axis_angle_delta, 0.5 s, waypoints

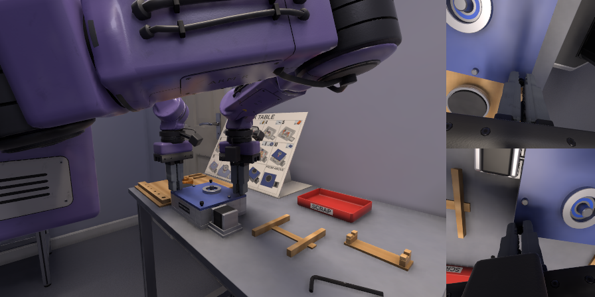R 460 -83 70, 0 -1 -100, -34 94 -1, 9. L 344 57 70, 0 -1 -100, -100 -7 1, 8. Base. Camera 86 -498 253, 61 78 -14, 79 -61 -2

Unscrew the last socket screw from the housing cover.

right position: -0.1 0.0 0.0; rotation: 0.01 0.00 -1.00 48.3; gripper: 1.9
left position: 0.0 0.0 -0.1; rotation: 0.00 -0.01 -1.00 48.8; gripper: 2.3
base: 0.0 0.0 0.0
